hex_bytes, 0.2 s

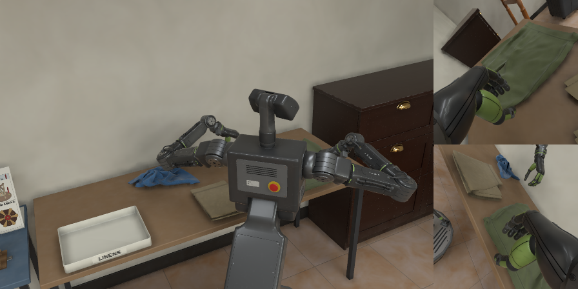R 428 1010 1646, -12 99 7, -88 -14 45, 44, tips 15 17 124, 21 77 125, 4 77 125, -13 77 122, -27 79 109. L 35 1005 1905, 14 99 3, -95 14 -28, 34, tips 15 -22 124, 21 -71 125, 4 -72 125, -12 -72 121, -27 -73 110. Base. Camera 1166, -3 45 89, 100 6 0

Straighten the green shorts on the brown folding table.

80392C88983D83E67388F8008008008008008008008008008008008008008008006C577E8647B87E478AA4D800800800800800800800800800800800800800800800800800800
